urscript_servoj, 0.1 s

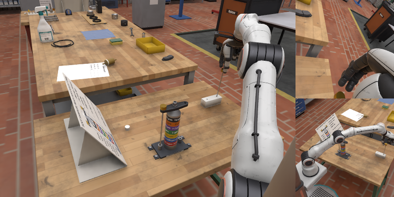R joints 36 53 42 -10 56 -23, 764 -475 238, 0 0 -100, 86 -50 0, 44, tips 21 34 177, 34 99 178, 9 99 178, -14 57 93, -30 55 85. Torso joints 505. Base. Camera -100 295 725, 78 -30 -55, -34 -94 3
servoj([0.6357, 0.9192, 0.7407, -0.1762, 0.9847, -0.4076])
rq_move(173)
set_thumb([0.021, 0.034, 0.177])
set_index([0.034, 0.099, 0.178])
set_middle([0.009, 0.099, 0.178])
set_ring([-0.014, 0.057, 0.093])
set_little([-0.030, 0.055, 0.085])
set_torso([0.505])
set_base([0.000, 0.000, 0.0000])

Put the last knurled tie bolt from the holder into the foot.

servoj([0.6355, 0.9181, 0.7640, -0.1670, 0.9564, -0.4018])
set_index([0.034, 0.100, 0.178])
set_little([-0.030, 0.056, 0.085])
